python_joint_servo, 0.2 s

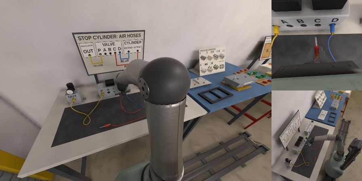R joints -13 11 -6 113 0 31 3, 556 58 919, 42 3 -91, 7 -100 0, 14. Torso joints 375. Base. Head -18 39. Camera 14 123 1398, 74 -25 -63, -32 -95 0
arm.servo_j([-0.221, 0.186, -0.112, 1.980, 0.005, 0.547, 0.045])
arm.gripper.move(0.014)
torso.move(0.375)
base.move(0.000, 0.000, 0.000)
head.move(-0.323, 0.680)

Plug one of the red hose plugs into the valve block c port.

arm.servo_j([-0.236, 0.255, -0.135, 1.917, -0.016, 0.543, 0.119])
arm.gripper.move(0.000)
head.move(-0.321, 0.680)
